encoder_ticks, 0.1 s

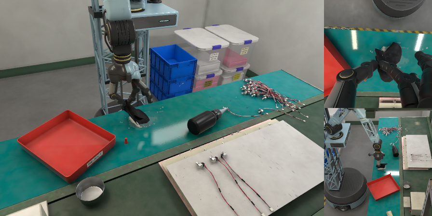R joints 35 37 13 126 -21 19 -94, 526 -204 107, 0 2 -100, 0 100 2, 0, tips 0 -11 176, 30 94 176, 0 10 178, -30 94 176. Torso joints 555. Camera 1224 -439 633, -69 40 -61, 46 88 6
2447,2472,2193,3484,1806,2263,973,0,0,-11,176,30,94,176,0,10,178,-30,94,176,555

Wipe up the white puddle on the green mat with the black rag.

2465,2424,2226,3491,1826,2309,967,0,0,16,161,30,94,176,0,-32,152,-30,94,176,555
